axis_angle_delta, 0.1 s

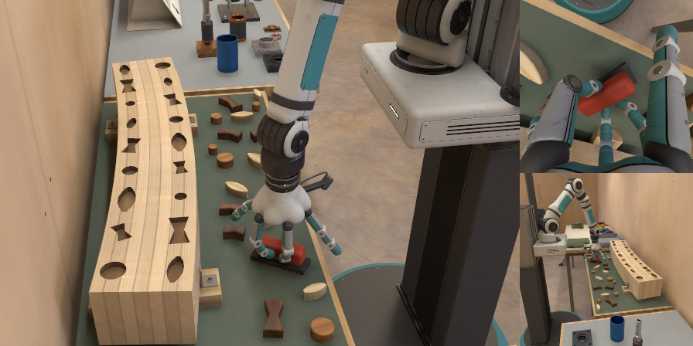R 401 245 42, 0 -1 -100, 54 84 -1, 29, tips 0 -24 146, 100 -33 140, 12 17 146, -13 17 146, -111 -36 130. Base. Camera 580 1144 826, -13 -82 -56, -99 15 0

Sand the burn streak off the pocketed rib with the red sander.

position: 0.1 0.2 -0.9; rotation: 0.81 -0.57 -0.16 0.4; gripper: 1.4; thumb: 0.0 2.6 -1.5; index: 0.0 0.0 0.0; middle: -0.3 -2.3 -1.2; ring: 0.0 -2.0 -0.9; little: 0.0 0.0 0.0
